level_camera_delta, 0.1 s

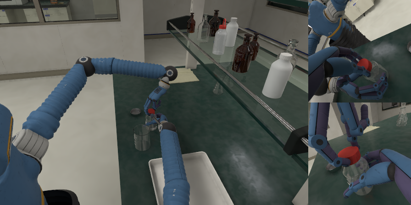R -30 793 958, -70 53 49, 57 -1 82, 72, tips 14 -2 144, 24 82 142, 6 88 142, -11 87 137. L 3 711 972, 0 100 0, 75 0 66, 39, tips 24 -40 145, 26 -96 144, 7 -92 143, -9 -23 72. Camera 846, 0 56 83, 100 0 0

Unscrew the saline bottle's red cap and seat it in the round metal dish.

R501500501499501500485t503533502i498477495m500488498r500492499 L493500506500464499484t504466491i497518500m499515498r500500500
